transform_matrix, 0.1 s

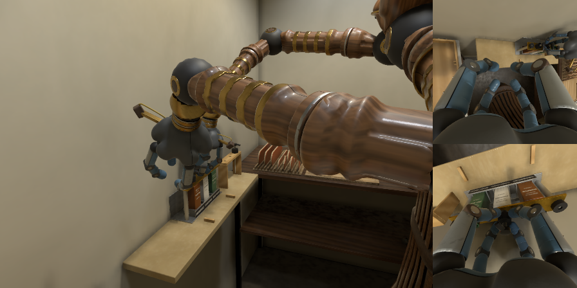R 712 5 155, 24 0 -97, 82 54 20, 30, tips 0 -25 179, 24 0 178, 0 25 178, -25 0 179. L 582 377 297, 46 -41 -79, 59 -52 61, 43, tips 0 31 179, 31 0 179, 0 -31 179, -31 0 179. Base. Camera 201 961 552, 40 -88 -27, -91 -41 -4
right matrix: -0.524 0.817 0.240 0.712 0.842 0.540 -0.002 0.005 -0.132 0.201 -0.971 0.155; gripper: 0.030; thumb: 0.000 -0.025 0.179; index: 0.024 0.000 0.178; middle: 0.000 0.025 0.178; ring: -0.025 0.000 0.179
left matrix: 0.666 0.589 0.457 0.582 0.746 -0.524 -0.411 0.377 -0.002 0.615 -0.789 0.297; gripper: 0.043; thumb: 0.000 0.031 0.179; index: 0.031 0.000 0.179; middle: 0.000 -0.031 0.179; ring: -0.031 0.000 0.179
base: 0.000 0.000 0.000

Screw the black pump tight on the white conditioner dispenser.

right matrix: -0.203 0.950 0.239 0.712 0.978 0.209 -0.002 0.004 -0.052 0.233 -0.971 0.156; gripper: 0.013; thumb: 0.000 -0.015 0.174; index: 0.010 0.000 0.171; middle: 0.000 0.010 0.171; ring: -0.011 0.000 0.172
left matrix: 0.666 0.589 0.457 0.582 0.746 -0.525 -0.411 0.376 -0.002 0.615 -0.789 0.297; index: 0.032 0.000 0.179; middle: 0.000 -0.032 0.179
